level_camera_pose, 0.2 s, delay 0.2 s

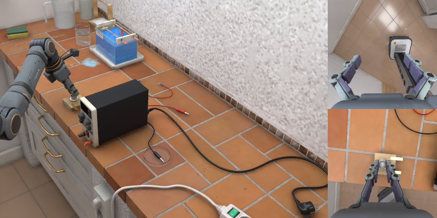R -296 849 1225, 30 91 28, 68 0 -73, 18. L -955 641 1015, 0 100 0, 99 0 -13, 106. Camera 908, 3 60 80, 100 -5 0
R426712556530591528568500427018 L261660504500600500599500487106

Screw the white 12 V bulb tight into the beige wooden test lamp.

R426713557538591516538500408015
